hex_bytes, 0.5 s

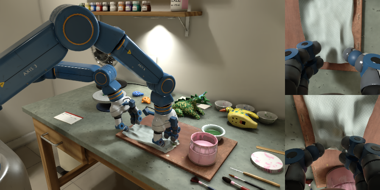R 80 437 672, 11 99 8, 67 -13 73, 23, tips 0 -24 115, 15 22 117, -15 22 117. L -54 435 780, 41 91 -8, -62 21 -76, 32, tips 0 28 116, 15 -26 117, -15 -26 117. Camera 491, 0 37 93, 100 1 0

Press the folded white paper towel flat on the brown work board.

8027EA8D98318027FFC3A8008008008008128018008158027AF8208CA7E57FA7FFB3E80080C8008007E4801800800800
